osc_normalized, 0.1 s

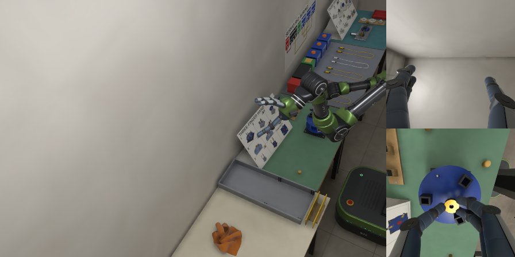R 475 12 939, -2 -1 -100, -98 -17 3, 18, tips 0 -18 145, 12 18 146, -12 16 146. L 451 812 1694, 55 83 12, -4 17 -98, 126, tips 0 75 145, 12 -74 147, -12 -74 146. Base. Camera 32 1551 2592, 50 -48 -72, -81 -55 -20

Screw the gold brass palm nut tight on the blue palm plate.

[0.001, 0.006, -0.008, 0.000, 0.000, 0.000, 0.95, 0.000, 0.000, 0.000, 0.000, 0.000, 0.000, 0.000, 0.000, 0.000, 0.000, 0.000, 0.000, 0.000, 0.000, 0.000, -1.00, 0.000, 0.000, 0.000, 0.000, 0.000, 0.000, 0.000, 0.000, 0.000, 0.000, 0.000, 0.000]
